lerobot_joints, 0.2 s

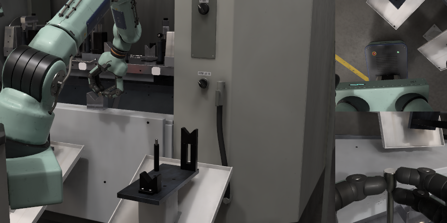R joints 33 36 1 77 -1 52 -103, 694 -525 226, 42 26 -87, 59 65 48, 8, tips 0 -18 159, 15 14 160, -15 13 160. L joints -47 27 2 76 -51 112 103, 444 -73 538, 0 0 -100, 0 -100 0, 152, tips 0 92 177, 15 -91 178, -15 -91 178. Torso joints 491. Camera -1143 -122 556, 92 -34 -21, -34 -94 1
{"right_j1.pos": 32.9, "right_j2.pos": 36.5, "right_j3.pos": 1.5, "right_j4.pos": 76.5, "right_j5.pos": -0.6, "right_j6.pos": 52.2, "right_j7.pos": -103.3, "right_grip.pos": 6, "right_thumb_x.pos": 0.0, "right_thumb_y.pos": -17.6, "right_thumb_z.pos": 158.6, "right_index_x.pos": 15.2, "right_index_y.pos": 14.0, "right_index_z.pos": 159.9, "right_middle_x.pos": -15.2, "right_middle_y.pos": 12.7, "right_middle_z.pos": 160.1, "left_j1.pos": -46.7, "left_j2.pos": 27.5, "left_j3.pos": 1.9, "left_j4.pos": 75.7, "left_j5.pos": -50.8, "left_j6.pos": 112.3, "left_j7.pos": 103.1, "left_grip.pos": 100, "left_thumb_x.pos": 0.0, "left_thumb_y.pos": 92.1, "left_thumb_z.pos": 176.6, "left_index_x.pos": 15.2, "left_index_y.pos": -90.6, "left_index_z.pos": 178.0, "left_middle_x.pos": -15.2, "left_middle_y.pos": -90.6, "left_middle_z.pos": 178.0, "t1.pos": 491.1}

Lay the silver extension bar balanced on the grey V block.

{"right_j1.pos": 33.1, "right_j2.pos": 40.6, "right_j3.pos": 3.5, "right_j4.pos": 70.7, "right_j5.pos": 0.3, "right_j6.pos": 52.8, "right_j7.pos": -104.9, "right_grip.pos": 0, "right_thumb_x.pos": 0.0, "right_thumb_y.pos": -4.9, "right_thumb_z.pos": 151.3, "right_index_x.pos": 15.2, "right_index_y.pos": 3.9, "right_index_z.pos": 154.0, "right_middle_x.pos": -15.2, "right_middle_y.pos": 2.0, "right_middle_z.pos": 154.1, "left_j1.pos": -46.7, "left_j2.pos": 27.5, "left_j3.pos": 1.9, "left_j4.pos": 75.7, "left_j5.pos": -50.8, "left_j6.pos": 112.5, "left_j7.pos": 103.0, "left_grip.pos": 100, "left_thumb_x.pos": 0.0, "left_thumb_y.pos": 92.1, "left_thumb_z.pos": 176.5, "left_index_x.pos": 15.2, "left_index_y.pos": -90.6, "left_index_z.pos": 178.0, "left_middle_x.pos": -15.2, "left_middle_y.pos": -90.6, "left_middle_z.pos": 178.0, "t1.pos": 491.1}
